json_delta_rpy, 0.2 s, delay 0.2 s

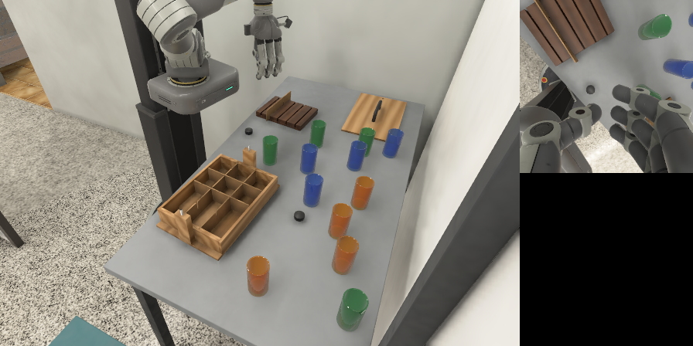R 280 156 262, 9 -5 -99, 91 -41 11, 11, tips 0 -19 176, 30 16 178, 0 16 178, -30 16 178. Base. Camera 968 -676 741, -49 57 -66, 76 65 0

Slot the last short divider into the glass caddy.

{"arm": {"position": {"x": -11.9, "y": 36.0, "z": -27.9}, "rotation": {"roll": -0.2, "pitch": -0.4, "yaw": 7.1}}}
